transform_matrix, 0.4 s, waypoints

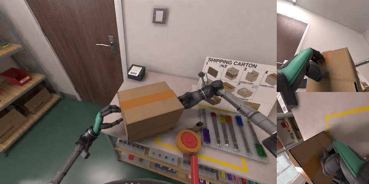R 479 -190 956, -33 94 8, 30 18 -94, 0, tips 22 44 80, 18 47 124, 6 44 74, -10 40 66, -22 38 60. L 390 92 956, 31 -95 0, -40 -13 -91, 36, tips 15 -21 124, 21 -72 125, 4 -72 125, -12 -73 122, -28 -74 109. Base. Head 0 45. Camera 91 0 1432, 69 0 -72, 0 -100 0
right matrix: 0.897 0.297 -0.328 0.479 0.284 0.182 0.941 -0.190 0.339 -0.937 0.079 0.956; gripper: 0.000; thumb: 0.022 0.044 0.080; index: 0.018 0.047 0.124; middle: 0.006 0.044 0.074; ring: -0.010 0.040 0.066; little: -0.022 0.038 0.060
left matrix: -0.861 -0.401 0.313 0.390 -0.284 -0.132 -0.950 0.092 0.423 -0.906 0.000 0.956; gripper: 0.036; thumb: 0.015 -0.021 0.124; index: 0.021 -0.072 0.125; middle: 0.004 -0.072 0.125; ring: -0.012 -0.073 0.122; little: -0.028 -0.074 0.109
base: 0.000 0.000 0.000
head: 0.000 0.786

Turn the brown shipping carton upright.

right matrix: 0.895 0.296 -0.334 0.478 0.288 0.188 0.939 -0.184 0.341 -0.936 0.083 0.962; middle: 0.006 0.043 0.074; ring: -0.009 0.040 0.067; little: -0.022 0.039 0.060
left matrix: -0.861 -0.403 0.310 0.391 -0.284 -0.125 -0.951 0.087 0.422 -0.906 -0.007 0.961
